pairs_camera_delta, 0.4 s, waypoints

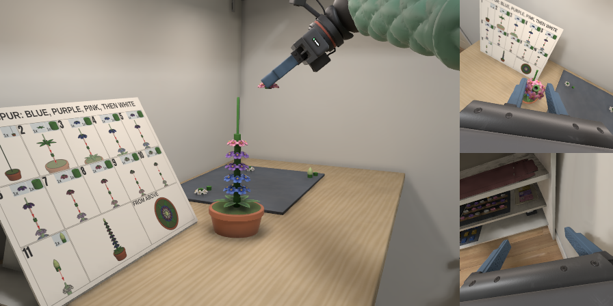R 696 295 1303, -75 45 49, 47 -16 87, 110. L 76 -141 853, -77 61 19, 10 -18 98, 39. Base. Camera 1082, 1 -98 -18

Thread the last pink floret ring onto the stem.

R: position x=+0 y=+0 z=+0 | L: position x=-55 y=+3 z=+7 rotation rx=+0.0 ry=-0.1 rz=+0.3 grip=-4 | base forward=+0 left=+0 turn_left=+0.0
